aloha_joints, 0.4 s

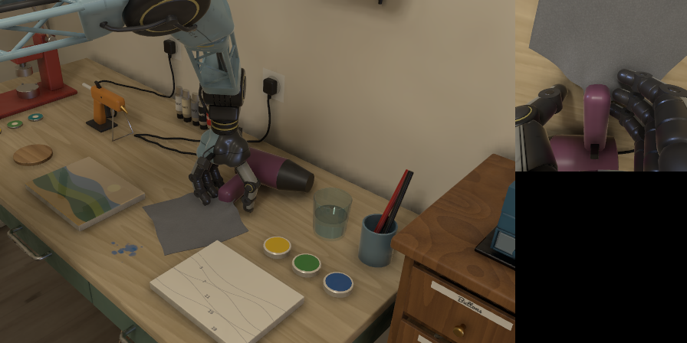R joints 31 77 44 85 114 -47 115, 793 -34 776, 0 2 -100, -23 97 2, 68, tips 0 -64 176, 30 32 178, 0 27 176, -30 21 178. Torso joints 631. Camera 40 -830 1534, 62 57 -53, 69 -73 2
[0.541, 1.343, 0.764, 1.480, 1.995, -0.815, 2.008, 0.45, 0.000, -0.064, 0.176, 0.030, 0.032, 0.178, 0.000, 0.027, 0.176, -0.030, 0.021, 0.178, 0.631]

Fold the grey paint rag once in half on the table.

[0.524, 1.360, 0.741, 1.462, 1.978, -0.807, 2.027, 0.49, 0.000, -0.065, 0.176, 0.030, 0.032, 0.178, 0.000, 0.033, 0.179, -0.030, 0.012, 0.174, 0.630]
